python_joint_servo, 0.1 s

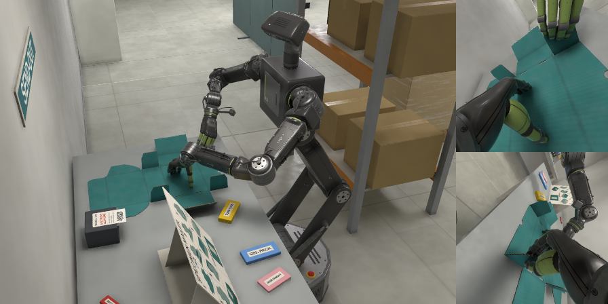R joints 44 55 -66 133 49 -53 -18, 370 -94 58, 41 -1 -91, 9 100 3, 5, tips 15 36 125, 21 56 126, 4 56 125, -13 55 122, -28 60 110. L joints 59 31 -70 85 82 -55 -31, 501 43 15, 1 -3 -100, -26 97 -3, 96, tips 15 13 122, 21 -106 124, 4 -107 125, -13 -107 121, -28 -104 102. Torso joints 459. Base. Camera 792 1600 1119, -25 -81 -53, -95 31 -1
right.servo_j([0.773, 0.954, -1.154, 2.316, 0.860, -0.917, -0.309])
right.gripper.move(0.005)
right.move_thumb(0.015, 0.036, 0.125)
right.move_index(0.021, 0.056, 0.126)
right.move_middle(0.004, 0.056, 0.125)
right.move_ring(-0.013, 0.055, 0.122)
right.move_little(-0.028, 0.060, 0.110)
left.servo_j([1.022, 0.539, -1.230, 1.486, 1.439, -0.962, -0.548])
left.gripper.move(0.096)
left.move_thumb(0.015, 0.013, 0.122)
left.move_index(0.021, -0.106, 0.124)
left.move_middle(0.004, -0.107, 0.125)
left.move_ring(-0.013, -0.107, 0.121)
left.move_little(-0.028, -0.104, 0.102)
torso.move(0.459)
base.move(0.000, 0.000, 0.000)

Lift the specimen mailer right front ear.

right.servo_j([0.779, 0.950, -1.155, 2.309, 0.869, -0.921, -0.313])
right.gripper.move(0.000)
right.move_thumb(0.015, 0.040, 0.125)
right.move_index(0.021, 0.052, 0.125)
right.move_middle(0.004, 0.053, 0.125)
right.move_ring(-0.012, 0.051, 0.122)
right.move_little(-0.028, 0.053, 0.110)
left.servo_j([1.000, 0.537, -1.232, 1.465, 1.447, -0.945, -0.580])
left.gripper.move(0.090)
left.move_thumb(0.012, 0.007, 0.123)
left.move_middle(0.003, -0.105, 0.126)
left.move_little(-0.028, -0.104, 0.103)
